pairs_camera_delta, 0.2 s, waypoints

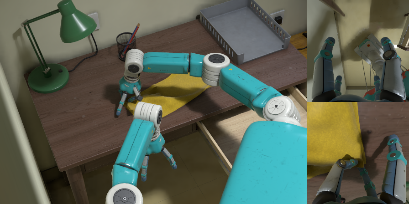R -102 -13 1993, -16 62 77, -91 -39 12, 3, tips 0 -10 123, 85 0 117, 0 7 125, -86 0 117. L -3 185 1620, 6 69 72, 37 -68 63, 126, tips 0 73 123, 73 0 123, 0 -73 123, -73 0 123. Camera 2197, -6 -69 -72

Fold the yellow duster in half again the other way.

R: position x=+0 y=-2 z=-3 grip=+25 thumb thumb_x=+0 thumb_y=-11 thumb_z=+0 index index_x=+11 index_y=+0 index_z=-8 middle middle_x=+0 middle_y=+14 middle_z=-3 ring ring_x=-7 ring_y=+0 ring_z=-6 | L: position x=+0 y=+0 z=+0 rotation rx=+0.0 ry=+0.0 rz=+0.0
